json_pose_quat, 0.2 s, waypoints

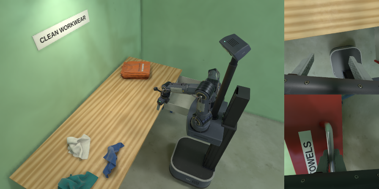R 115 -471 686, 92 0 -40, -40 0 -92, 12. L 390 179 1091, 17 -5 -98, -26 -97 0, 80. Base. Camera 97 1198 2184, 31 -67 -68, -91 -41 -1
{"right": {"position": [0.115, -0.471, 0.686], "rotation": [0.389, -0.591, 0.591, -0.388], "gripper": 0.012}, "left": {"position": [0.390, 0.179, 1.091], "rotation": [0.013, 0.988, -0.128, 0.086], "gripper": 0.080}, "base": [0.000, 0.000, 0.000]}

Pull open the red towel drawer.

{"right": {"position": [0.090, -0.468, 0.684], "rotation": [0.386, -0.593, 0.593, -0.385], "gripper": 0.009}, "left": {"position": [0.390, 0.180, 1.091]}}
